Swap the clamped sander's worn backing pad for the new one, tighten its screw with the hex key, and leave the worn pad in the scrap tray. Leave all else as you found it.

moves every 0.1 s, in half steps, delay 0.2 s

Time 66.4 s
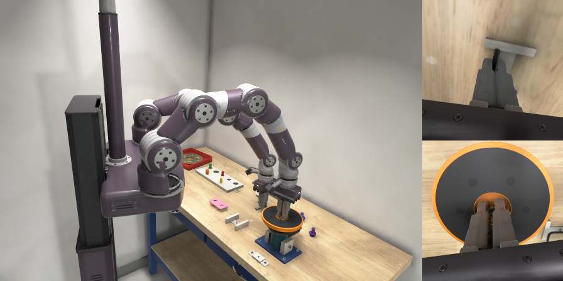C520 R575663491500600499444500583009e533552474 L567689551500600496576502565005e520577548

R500500500501620498500 L471416460472464510500
R500500500501620498500 L472432458470460509500
R498500499501622498500 L471452456469456507500
R498500499501622498500 L471466454468454504500
R498500499501620498500 L469472453467454506500
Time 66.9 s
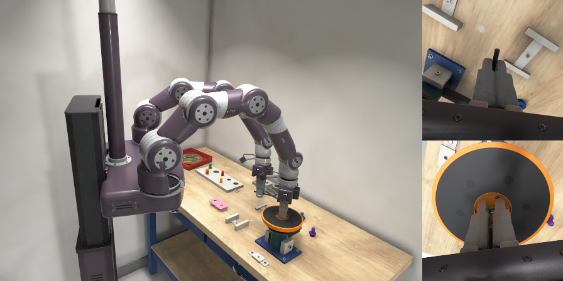C520 R575663491500600500550500586009e533552474 L560669541499596473549524584005e515559550

R498500499501620498500 L469474453467456508500
R498500499501620498500 L471476454467456508500
R498500499501620498500 L471476454466456510500
R498500499501620498500 L471476454462458513500
R498500499501620498500 L471474454462460515500
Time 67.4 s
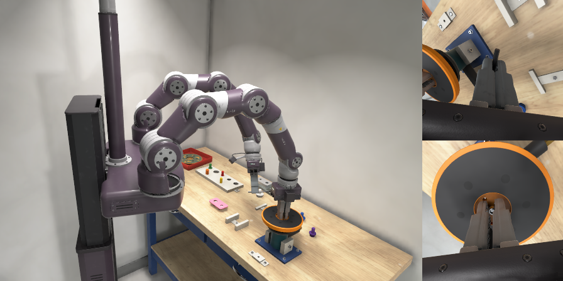C520 R575663491500600500600500492009e533552474 L553662528510585449510550586005e510553551

R498500499500612500500 L474476457464464514500
R498500499500572500500 L481484473477476510500
R498500499498526499500
L499498497
R498500499500500500500
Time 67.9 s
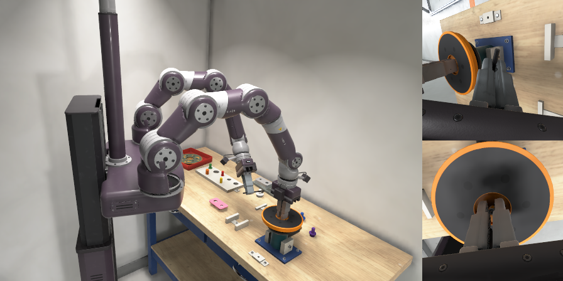C520 R575663491501600500558500418009e533552474 L547657519519571432480570568005e507553552

L498498499
hold
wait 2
L497498497
hold
hold
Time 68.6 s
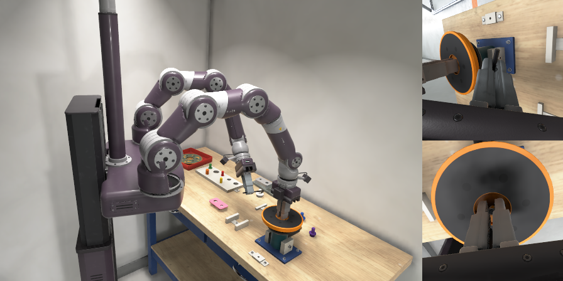C520 R575663491501600500557499418009e533552474 L547657519519571432480570568005e507553552

hold
R498500499500450500510 L498500499
R498500499500400500506
R498500499500378500500
R498500499500378500500
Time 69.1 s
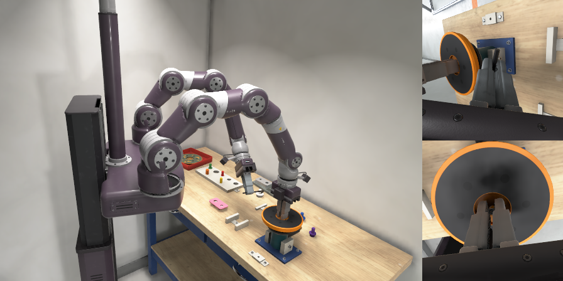C520 R575663491501600500575499434016e533552474 L547657518519571432480570568005e507553552

R498498499499380502500
R498498499499378502500
R500498500500378500500
R500498500500380500500
R498498499500380500500
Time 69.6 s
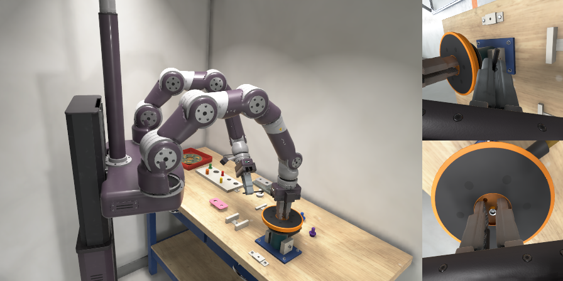C520 R575664491501600500592500540015e533552474 L547657518519571432480570568005e507553552

R497498501499380502500
R498498499499380502500
R498498499500380500500
R498498499500378500500
R498498499500380500500
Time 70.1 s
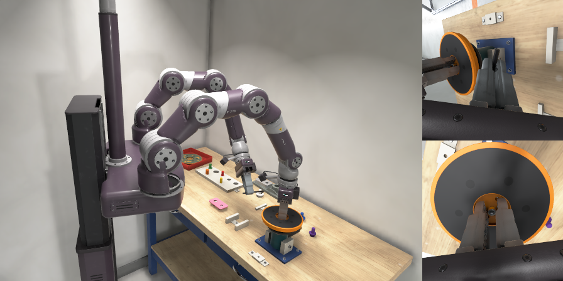C520 R575664491501600500504500600015e533552474 L547657518519571432480570568005e507553552

R498498499499380502500
R498498499499380502500
R498498499500380500500
R498498499500378500500
R498498499500378500500
